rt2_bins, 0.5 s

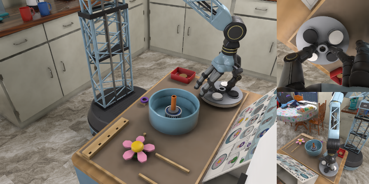R 829 -80 64, 0 0 -100, -59 -81 0, 42, tips 0 -35 176, 30 109 169, 0 30 178, -30 108 169. Camera 1179 -950 666, -59 57 -58, 71 70 -4

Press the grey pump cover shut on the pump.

0 127 123 159 128 128 128 182 128 128 128 128 139 120 128 130 128 128 138 120
